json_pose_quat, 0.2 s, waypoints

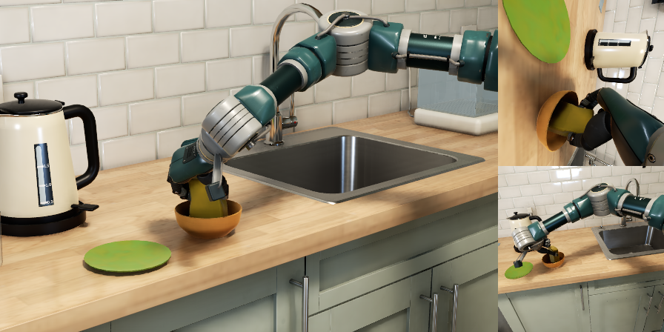R 633 -155 982, -22 -70 -68, 97 -22 -8, 46, tips 18 15 125, 21 76 126, 2 76 124, -10 41 66, -22 39 60. Camera 459 1236 1397, 7 -97 -25, -100 -7 0
{"arm": {"position": [0.633, -0.155, 0.982], "rotation": [0.219, 0.705, 0.586, -0.335], "gripper": 0.046, "thumb": [0.018, 0.015, 0.125], "index": [0.021, 0.076, 0.126], "middle": [0.002, 0.076, 0.124], "ring": [-0.010, 0.041, 0.066], "little": [-0.022, 0.039, 0.060]}}

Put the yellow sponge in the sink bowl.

{"arm": {"position": [0.634, -0.153, 0.981], "rotation": [0.247, 0.651, 0.645, -0.314], "gripper": 0.032, "thumb": [0.018, 0.020, 0.124], "index": [0.021, 0.072, 0.126], "middle": [0.002, 0.075, 0.124], "little": [-0.021, 0.039, 0.060]}}
